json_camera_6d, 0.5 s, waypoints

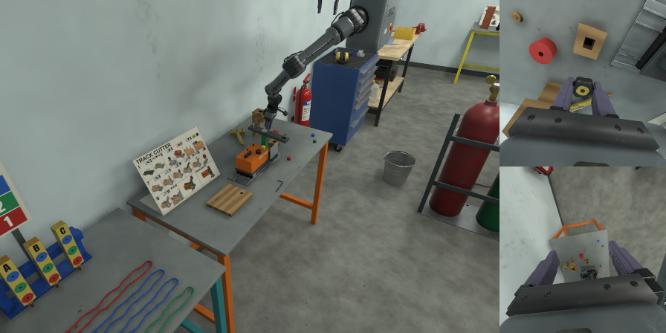R 493 -985 2029, 1 82 57, 84 30 -45, 94. L 114 -253 2042, -17 75 64, -46 51 -73, 36. Base. Camera 1079, -1 -82 -57
{"right": {"position": [0.493, -0.985, 2.029], "rotation": [0.547, -0.482, 0.685, 0.837, 0.305, -0.454], "gripper": 0.094}, "left": {"position": [0.114, -0.253, 2.042], "rotation": [0.873, 0.416, -0.254, -0.455, 0.512, -0.728], "gripper": 0.036}, "base": [0.000, 0.000, 0.000]}

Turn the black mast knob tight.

{"right": {"position": [0.492, -0.985, 2.029], "rotation": [0.547, -0.482, 0.684, 0.837, 0.305, -0.454], "gripper": 0.094}, "left": {"position": [0.093, -0.274, 1.855], "rotation": [0.969, 0.246, -0.013, -0.154, 0.566, -0.810], "gripper": 0.000}, "base": [0.000, 0.000, 0.000]}
